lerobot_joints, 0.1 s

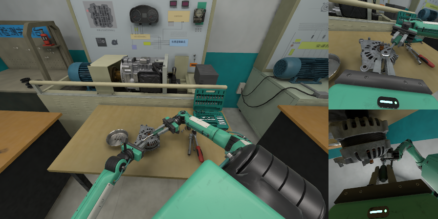R joints 13 49 -15 74 -42 87 82, 534 -378 152, 9 99 -6, -100 9 1, 21. L joints 33 0 -62 83 -136 27 -17, 546 -278 131, 33 -89 -30, -94 -34 0, 12. Torso joints 681. Camera 123 -60 734, 59 -52 -62, -67 -75 0
{"right_j1.pos": 12.7, "right_j2.pos": 49.3, "right_j3.pos": -14.7, "right_j4.pos": 74.1, "right_j5.pos": -41.7, "right_j6.pos": 86.9, "right_j7.pos": 81.8, "right_grip.pos": 19, "left_j1.pos": 32.6, "left_j2.pos": -0.1, "left_j3.pos": -61.9, "left_j4.pos": 83.1, "left_j5.pos": -135.7, "left_j6.pos": 27.2, "left_j7.pos": -16.5, "left_grip.pos": 11, "t1.pos": 680.7}

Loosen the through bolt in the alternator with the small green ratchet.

{"right_j1.pos": -2.5, "right_j2.pos": 56.2, "right_j3.pos": -11.9, "right_j4.pos": 87.7, "right_j5.pos": -31.8, "right_j6.pos": 66.2, "right_j7.pos": 76.8, "right_grip.pos": 0, "left_j1.pos": 32.7, "left_j2.pos": 0.1, "left_j3.pos": -62.0, "left_j4.pos": 82.9, "left_j5.pos": -135.2, "left_j6.pos": 27.0, "left_j7.pos": -16.6, "left_grip.pos": 9, "t1.pos": 681.3}
